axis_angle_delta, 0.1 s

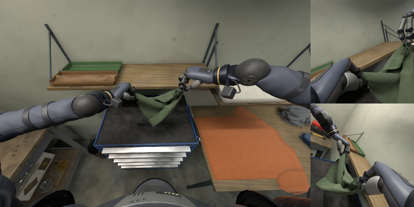R 475 -117 1349, 24 32 -92, 54 74 40, 0, tips 13 42 124, 22 47 125, 3 52 126, -13 47 121, -27 49 109. L 488 93 1285, 31 -47 -82, -89 16 -43, 0, tips 12 -42 125, 20 -50 126, 5 -51 126, -13 -47 122, -27 -49 109. Base. Head 0 49. Camera 128 0 1645, 66 0 -75, 0 -100 0

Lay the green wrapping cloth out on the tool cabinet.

right position: 0.3 -0.2 -2.3; rotation: 0.38 -0.25 -0.89 3.9; thumb: 0.2 1.2 -0.3; index: -0.1 -0.6 -0.2; middle: 0.1 -0.6 -0.3; ring: 0.0 0.0 0.0; little: 0.0 0.0 0.0
left position: -0.1 0.6 3.1; rotation: 0.98 -0.16 0.08 6.1; thumb: 0.6 -2.6 -1.1; index: 0.0 1.5 -0.6; middle: 0.0 0.7 -0.3; ring: 0.0 0.0 0.0; little: 0.0 0.0 0.0
base: 0.0 0.0 0.0
